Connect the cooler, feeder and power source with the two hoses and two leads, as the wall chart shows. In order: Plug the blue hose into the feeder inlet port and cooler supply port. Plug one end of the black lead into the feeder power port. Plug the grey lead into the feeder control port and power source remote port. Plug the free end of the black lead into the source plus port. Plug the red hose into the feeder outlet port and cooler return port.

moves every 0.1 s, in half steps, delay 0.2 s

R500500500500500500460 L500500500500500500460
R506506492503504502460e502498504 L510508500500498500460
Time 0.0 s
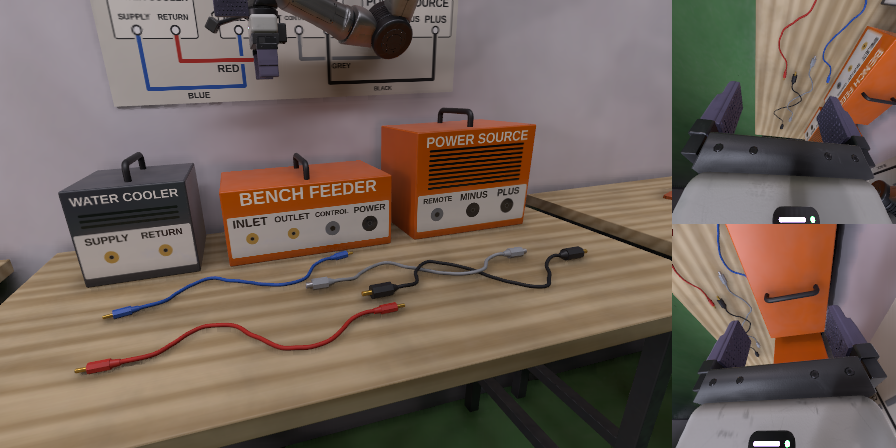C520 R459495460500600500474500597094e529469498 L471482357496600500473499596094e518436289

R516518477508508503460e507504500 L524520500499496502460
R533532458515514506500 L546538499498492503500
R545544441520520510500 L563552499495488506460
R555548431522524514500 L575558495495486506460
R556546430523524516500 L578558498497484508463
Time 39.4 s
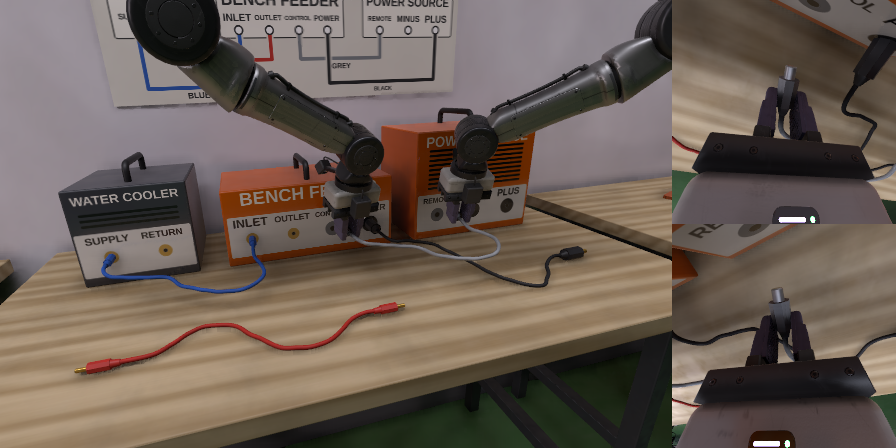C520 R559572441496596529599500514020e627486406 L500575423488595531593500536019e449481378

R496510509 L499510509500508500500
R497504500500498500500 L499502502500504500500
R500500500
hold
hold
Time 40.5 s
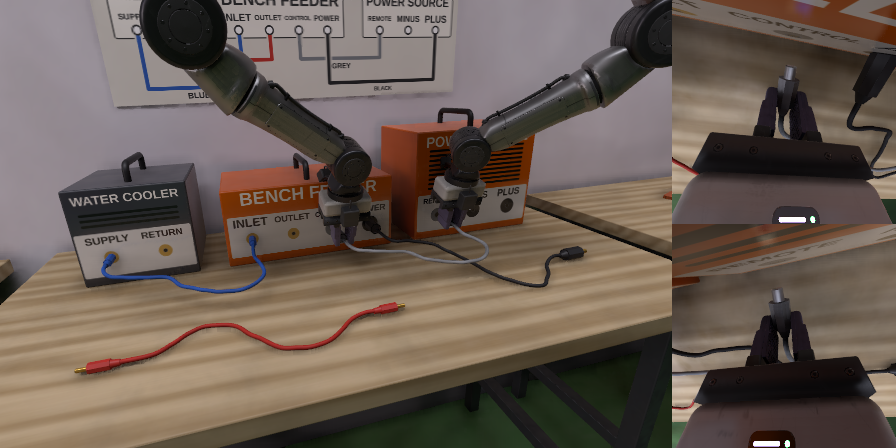C520 R559576448492596528597500525020e626486412 L497579429492594532597499526019e448480382

R498498516 L493500517
R498498513 L497500515
R497498515 L497500515
R495500516 L497498518
R495500524503500500500 L496496522502500501500
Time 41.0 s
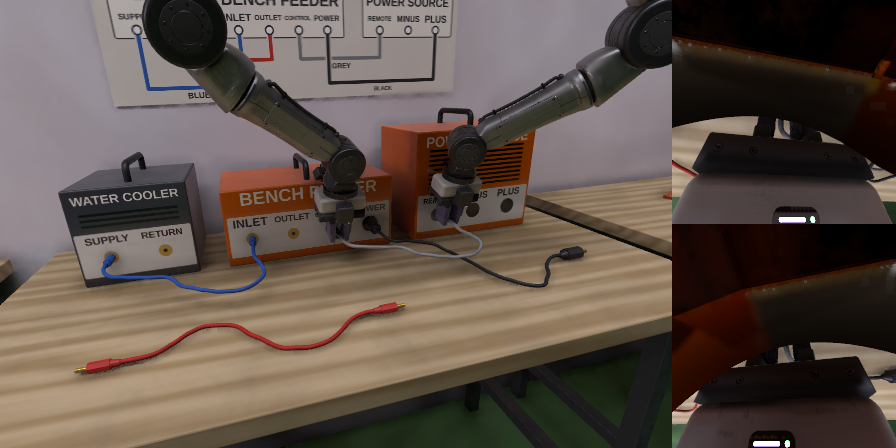C520 R558576452492596527597500525020e625486415 L496579434492594532597499526019e448480385

L496496519
L497496518
R498496513
hold
R498496516
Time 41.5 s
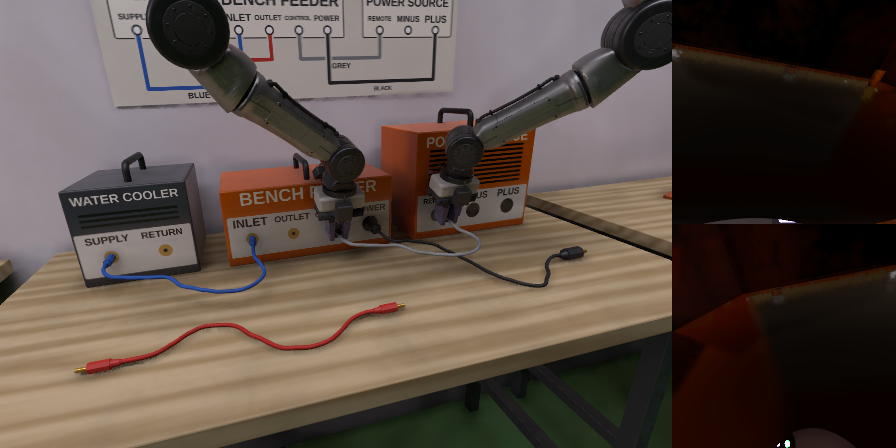C520 R558576454493596527597500525020e624486416 L495579435492595531597500526019e448480387

R496496522 L495496521
R493496530504500501500 L490494527504500501500
R493494537 L488494533
R491494540506500502500 L487494538
R492494541 L489494539506500502500
R493492537 L490494535
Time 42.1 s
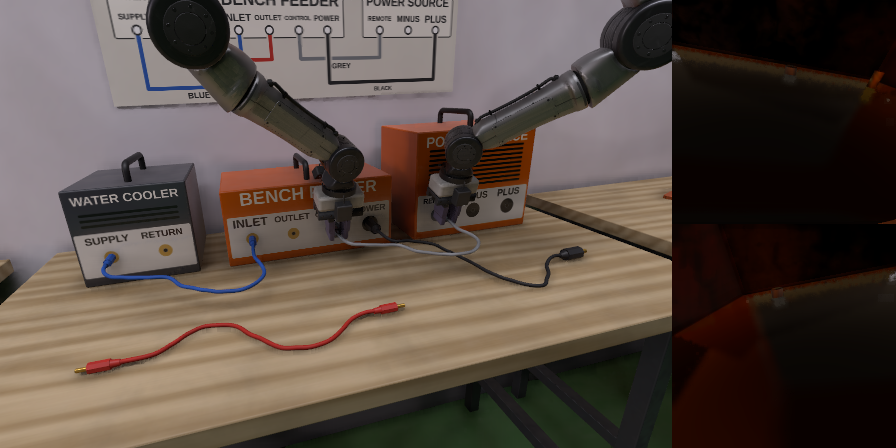C520 R558576455493596527597500525020e623486417 L495578436492595531597499526019e448480388

hold
R494494532 L490494530
R498496516503502502500 L495494514504500501500
R503498500502502501500 L500496497502500501500e496498492
R504498495 L500496493
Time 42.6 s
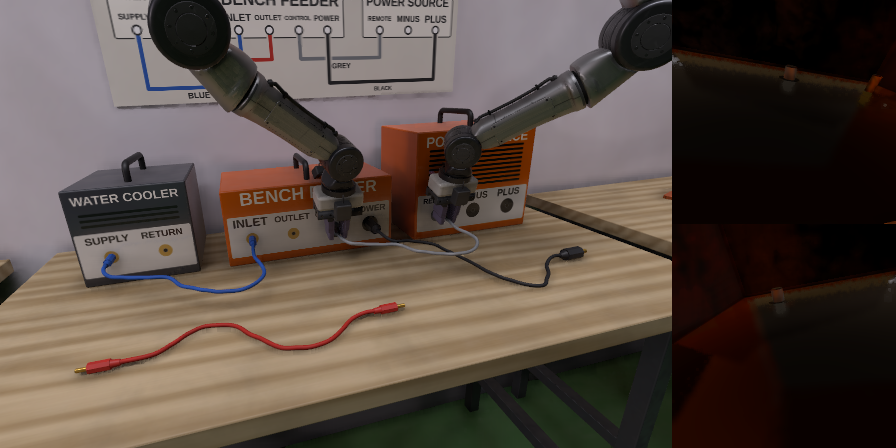C520 R558577455492596527597500526019e624486417 L495579436492595531597499526019e448480387

hold
R504498495
hold
R504498495500500500515 L500496493500500500515
R502498497
R503498500 L501496496
hold
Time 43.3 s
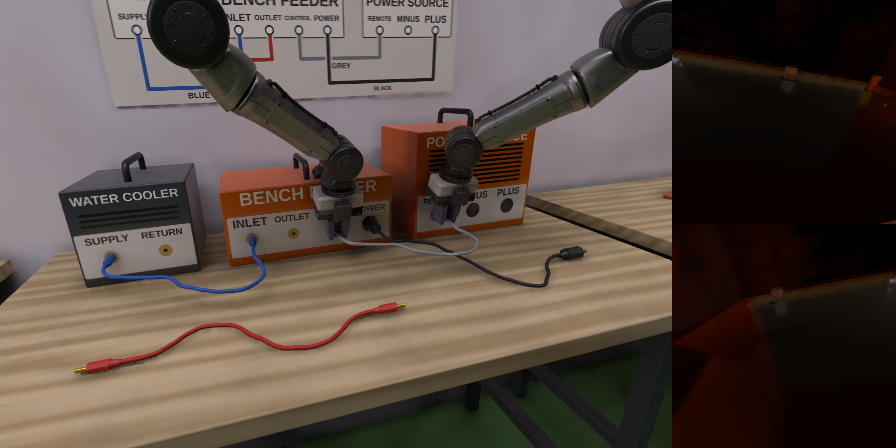C520 R558577455492596528597501526019e624486416 L495578436492595531597499525019e448480387

hold
hold
hold
hold
hold
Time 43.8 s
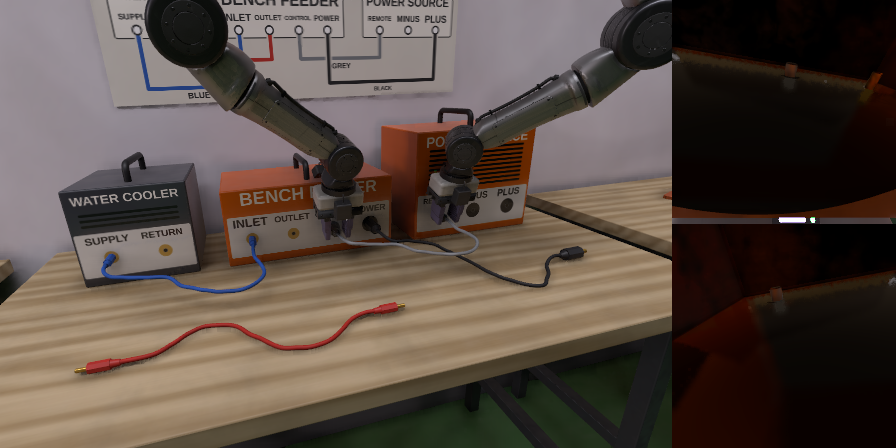C520 R558576455492596528597501525035e624486416 L495578436492595532597500526034e447480387

hold
R501492496 L502492494
R504480488e517496497 L502482487
R513468475500504500500e531492488 L506470475500498500500
R521460468500508500510 L510462470500494500508
R534468468500516500500 L510462470500490500500
R542478476500526500500 L506470475500486500500
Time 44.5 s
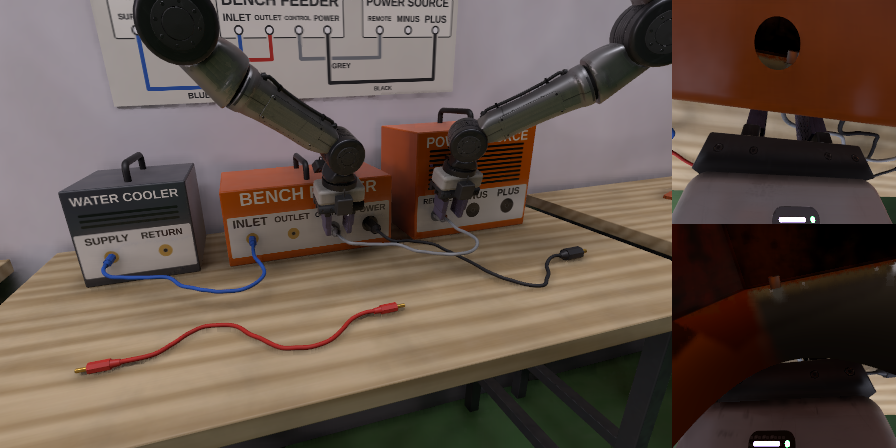C520 R560570451493596528597501523035e630485413 L496572431492595531596500527034e444478383

R553488479501534498500 L503476480502484501500
R557492480501536498500 L503480480500482500500
R559494474500538500500 L502480477500482500500
R559492474500538500500 L504482478500482500500
R559492474500538500500e528484461 L505482476500482500500e497500483
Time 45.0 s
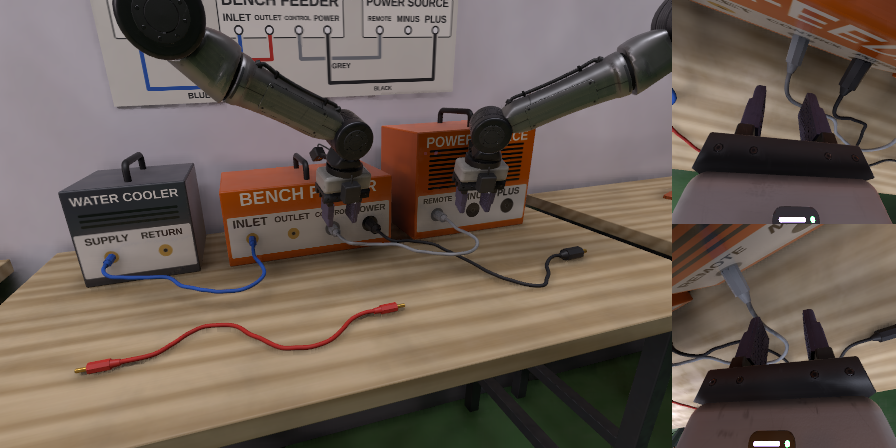C520 R574567445501596529600500495045e638482402 L497566425487595530591500541042e443478377

R556494477500538500500e525484466 L504484478500482500500
R557494480500538500500 L504482481500484500500
R556492477500538500500 L505482479500484500500
R556494477501538498500 L505480479500482500500
R554498477501536498500 L506482478500482500500
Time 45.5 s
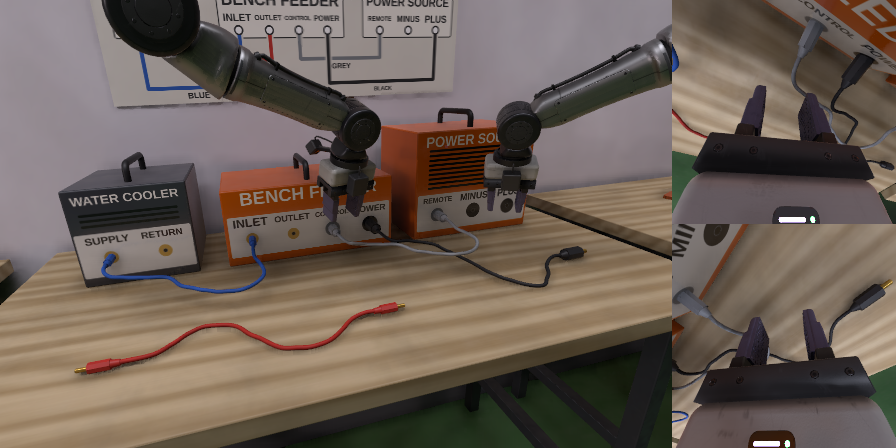C520 R589565438510596526592501461045e644477392 L498561420483595528584499554042e443478372

R549506477500536500500 L504482478502482501500
R549516477500538500500 L504482478502482501500
R548524478500538500500e498494476 L503484480500482500500
R544528480500538500500e496498482 L502484477500484500500
R546528481500538500500 L502482477500484500500
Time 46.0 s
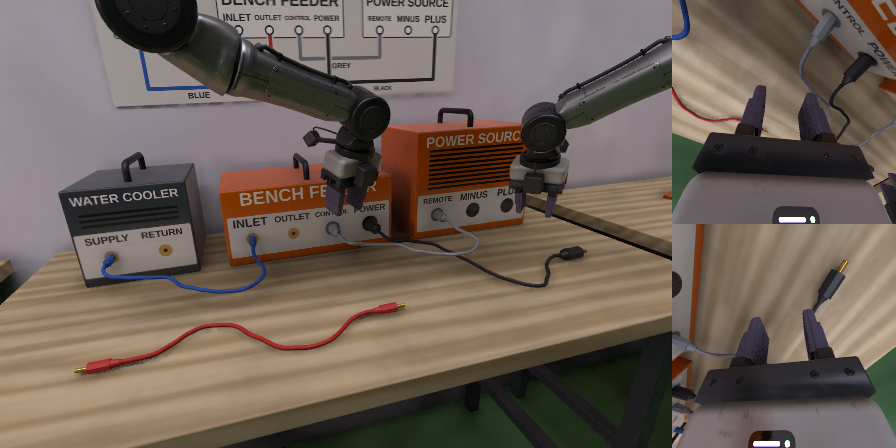C520 R603567432519596522574501433045e646474383 L499556414478594525574499567042e444478366

R543526479500538500500 L502482477500482500500
R544524477500536500500 L504484478500482500500
R543522482500534500500 L507486480500484500500
R531516485498526499500 L505488486500488500500
R517510490500516500500 L501492491
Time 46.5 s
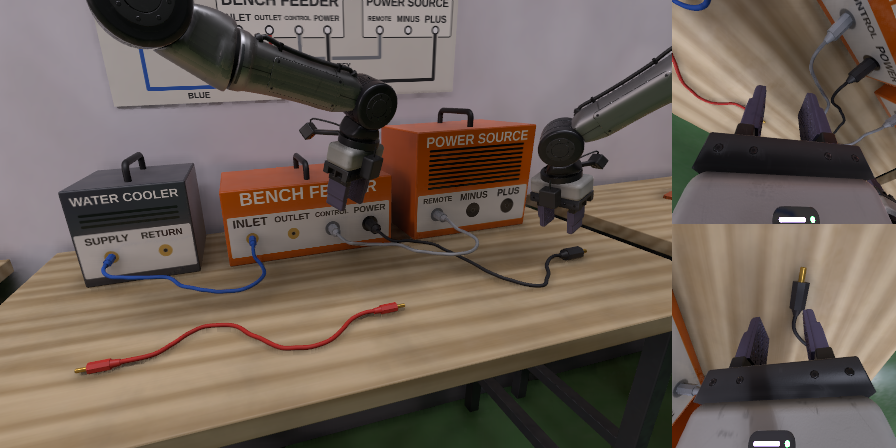C520 R614574427525596514548501412045e644473378 L500552409475594521563499578042e445477360

R508506496500508500500 L500496497500498500500
hold
hold
L500500500
hold
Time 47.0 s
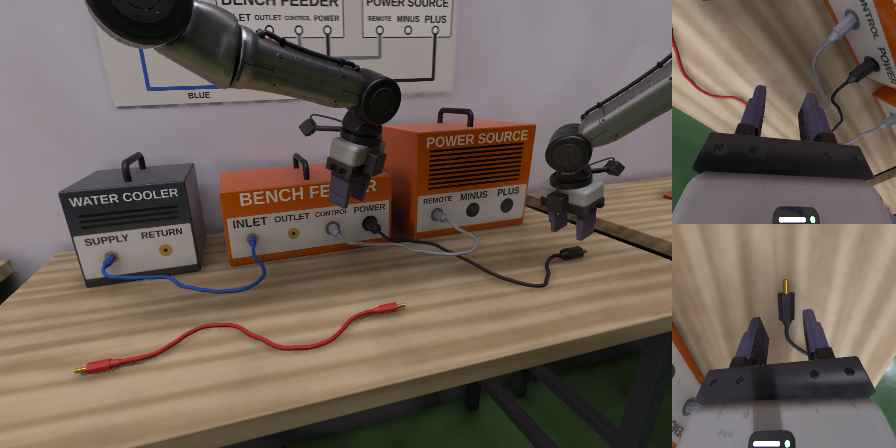C520 R617575425526596512541500409045e643474377 L501551408475595520560499580042e445477359

hold
hold
R499500502
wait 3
R497520498500510500500
R492540497500520500490
R492554497500522500500e457526518
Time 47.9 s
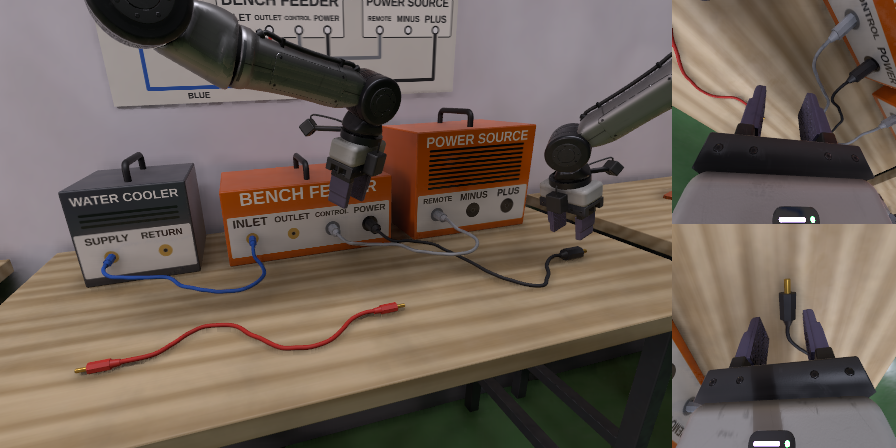C520 R617576426526596512540500409045e641474377 L501551408475595521561499580042e445477359

R498554499500518500500e461524523
R503542500500510500500e470518520
R500528497500504500500e481512513
R500514497
R498508499500500500466
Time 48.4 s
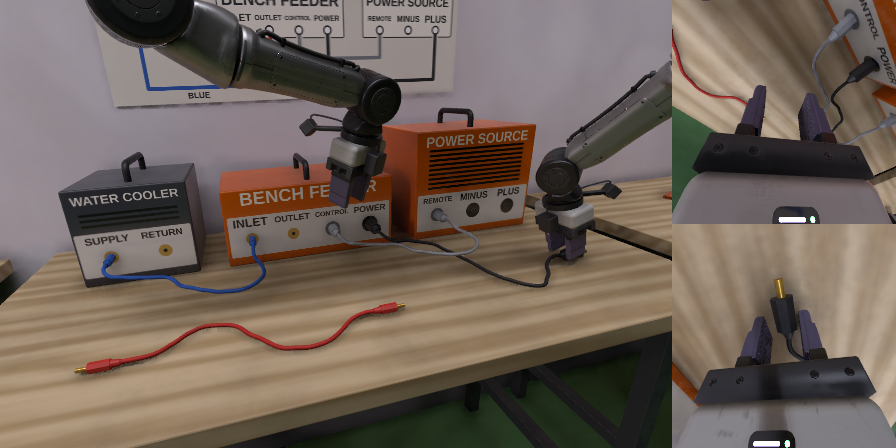C520 R616588425528596508526500404035e632480382 L501551408474594521561499580042e445477359

R500504500
R500502503
hold
hold
R502502501
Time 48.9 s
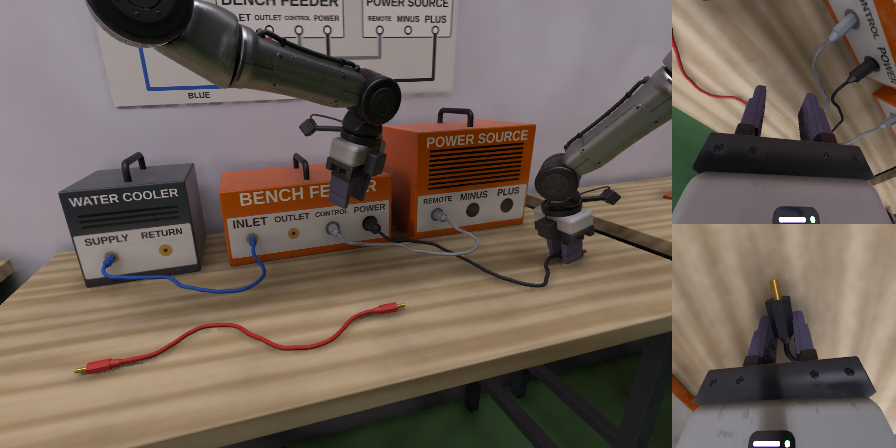C520 R616589425528596508526500404023e632480382 L501551407475595520561499580042e445477359

hold
R502500501
R500492503
R499482504500496500500
R499470504500486500500
R500462507500478500500
R499462512500470500500
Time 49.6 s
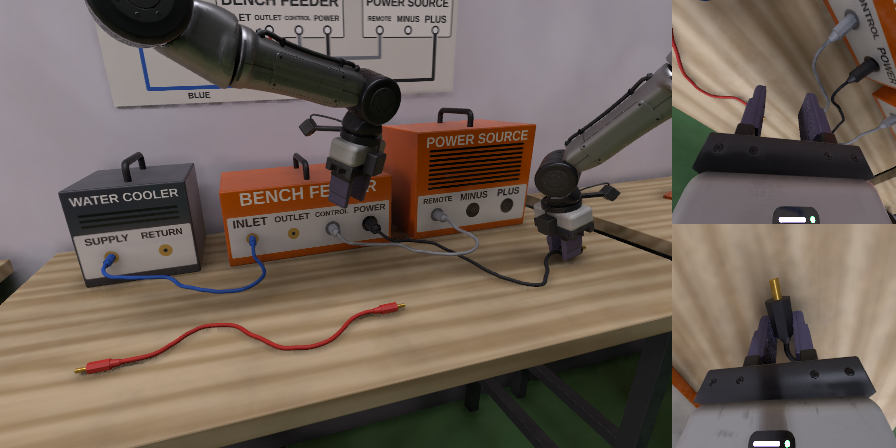C520 R616585426527596510532500405023e634479381 L501551408475595520561499580042e445477359

R498466516500464500500
R498472516500460500500e544484515
R498474516500460500500e543484519
R497472515500462500500e540484519
R495470514500462500500
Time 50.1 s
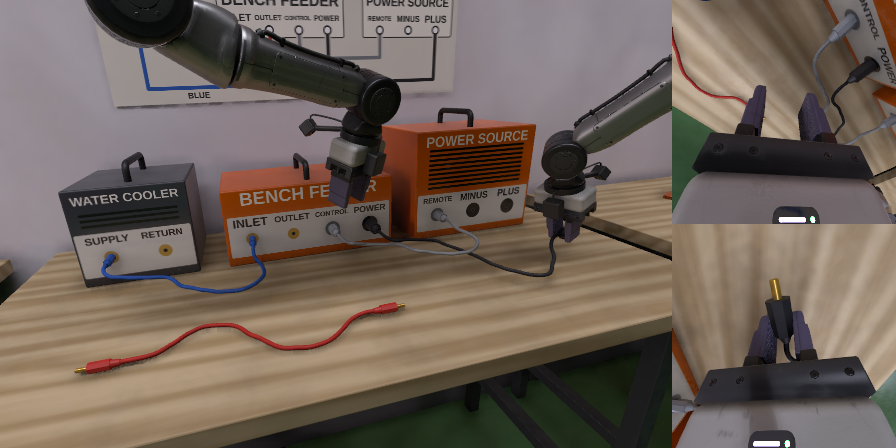C520 R615577430523596517559500419023e645474382 L501551408475595521561499580042e445477359

R495472516500460500500
R496474519500460500500
R496478522500462500500
R495484524500462500500
R494490528500460500500
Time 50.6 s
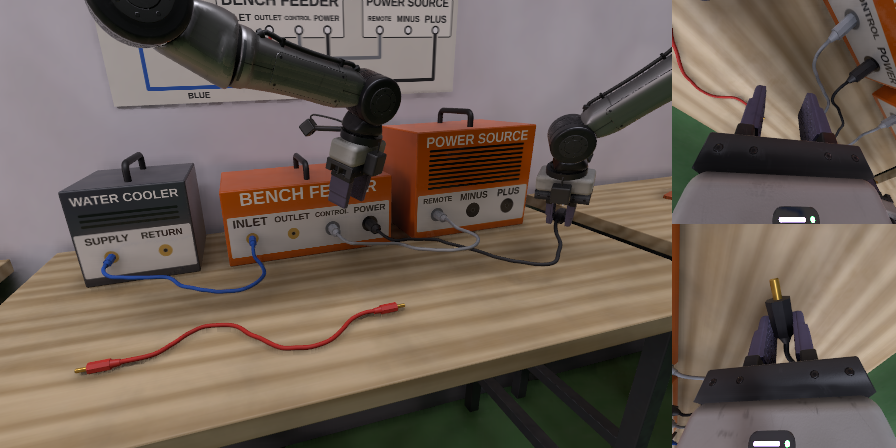C520 R613570434516596524583500444023e654470388 L501551408475595521561499580042e445477359

R492494529500460500500 L500500500
R490496530500460500500e522494548
R490494530500462500500
R494494532500460500500
R492496531499460502500
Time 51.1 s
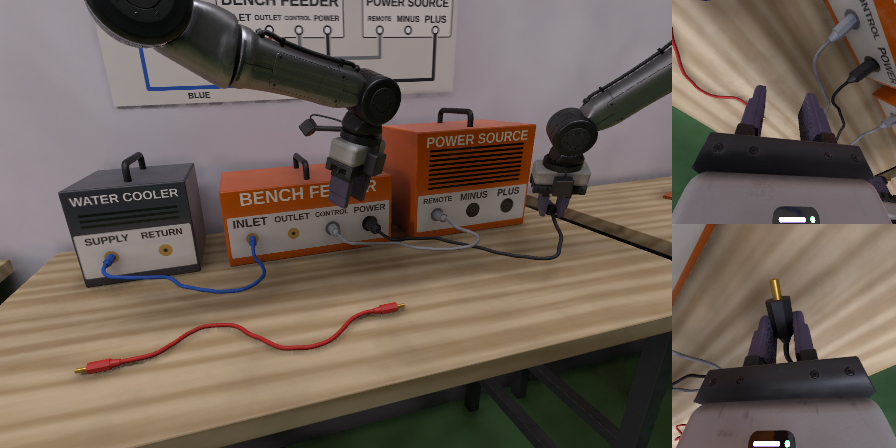C520 R611569442507596529597500476023e659469399 L501551408475594521561499580042e445477359

R491508536500460500500
R488520543500462500500
R486532547500462500500
R487538545500464500500
R490532535500474500500
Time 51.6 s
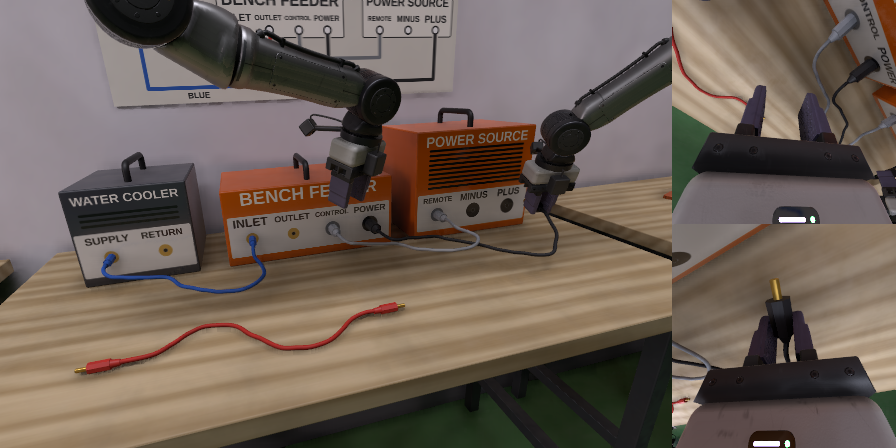C520 R608572452497596529599500511023e659469411 L501551407474594521561499580042e445477359

R494520522498484499500
R499508509498492499500
R500502503500496500500
R501500498
hold
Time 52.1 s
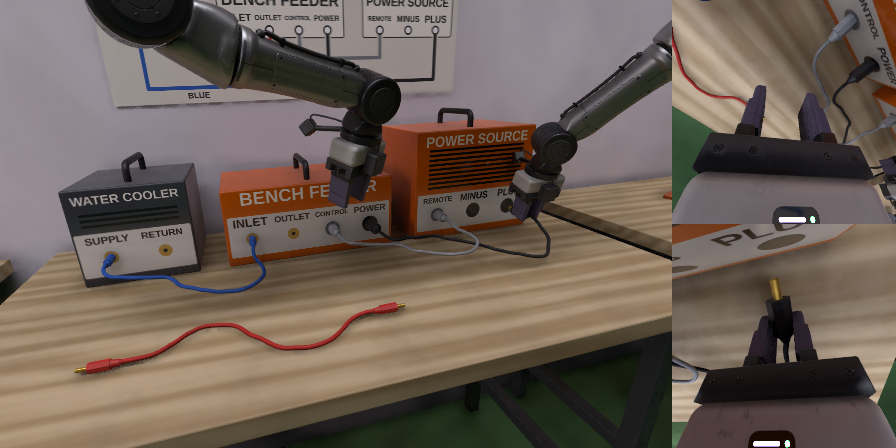C520 R606577457493596528597500525023e656471417 L501551408474594521561499580042e445477359

R502500501
R509500509
R513500519
R510498527
R501500526
R496500519
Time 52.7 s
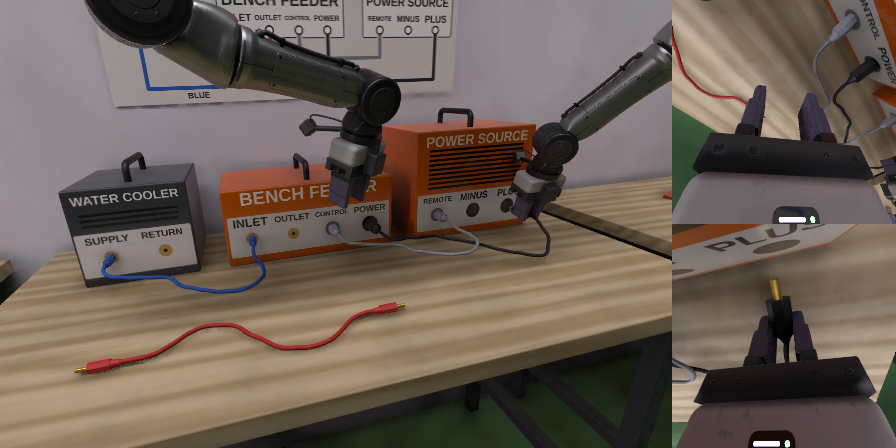C520 R608577459493596528597500525023e657471419 L501551408475594521561499580042e445477359

R497500515
R498498513
R497500515
R495500516
R495498521
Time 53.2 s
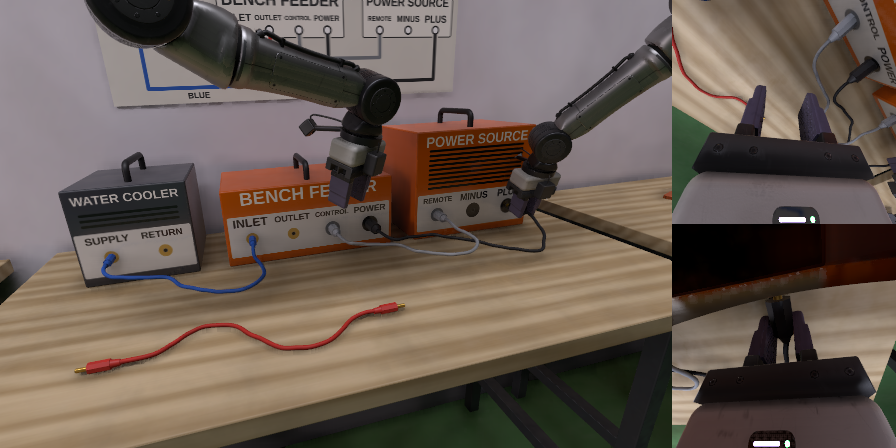C520 R607577464493596528597500525023e655471422 L501551407475594521561499580042e445477359

R497498515
hold
hold
hold
R496498512e497498510
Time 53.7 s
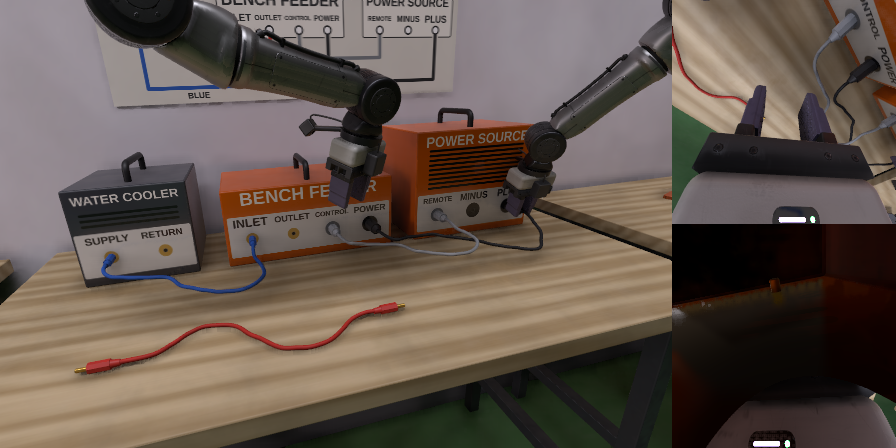C520 R606577466493596528597500525023e655471424 L501551407475595520561499580042e445477359

R493496520503500502500e497500515
R492496529
R490494535504498501500
R490494537
R491494533506500502500
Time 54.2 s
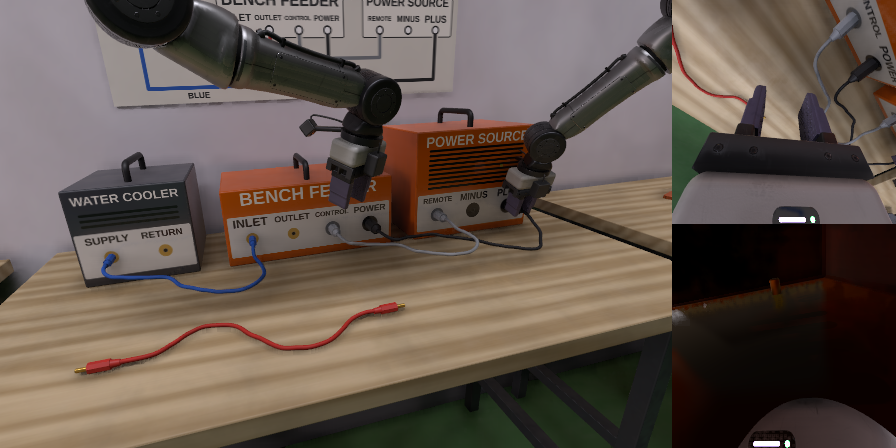C520 R606577467492596527597500525023e654471426 L501551407475595520561499580042e445477359

hold
R492494529
R495496514503500502500
R500496497502500501500
R501496496
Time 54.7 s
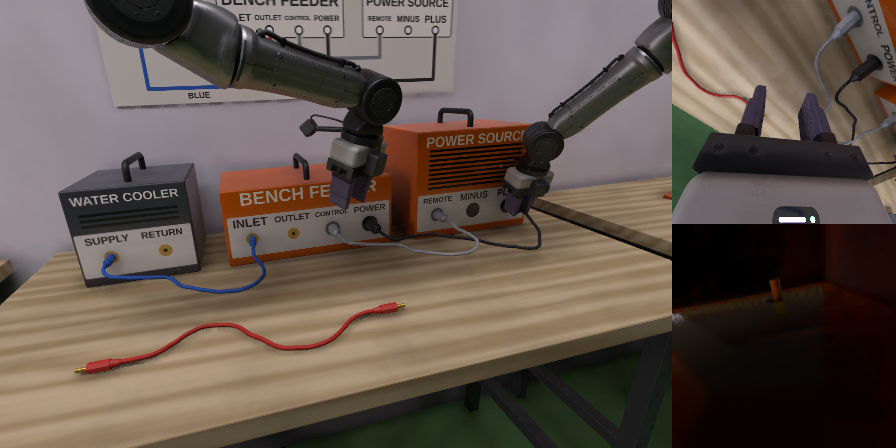C520 R606577468493596528597500525023e654471426 L501551407475595520561499580042e445477359

hold
R501496496
hold
R501496496500500500515
R500498497
R500498500
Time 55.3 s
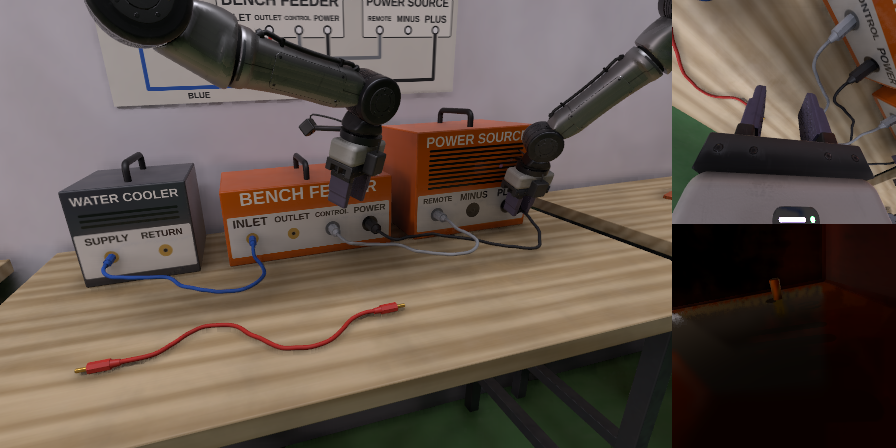C520 R606577468493596527597500525023e654471425 L500551408474594521561499580042e445477359

hold
hold
hold
hold
hold
